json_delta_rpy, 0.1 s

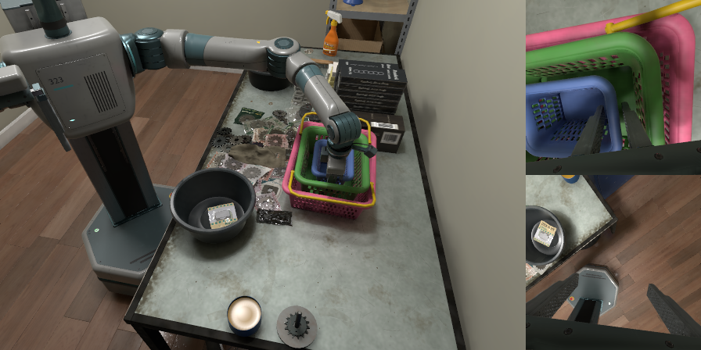R 484 -157 408, 0 0 -100, 0 -100 0, 128. L 662 541 75, -13 14 -98, 69 -70 -19, 32. Camera 1129 -37 834, -58 39 -71, 56 83 0

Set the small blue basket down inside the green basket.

{"left": {"position": {"x": 1.9, "y": -1.2, "z": 12.0}}}
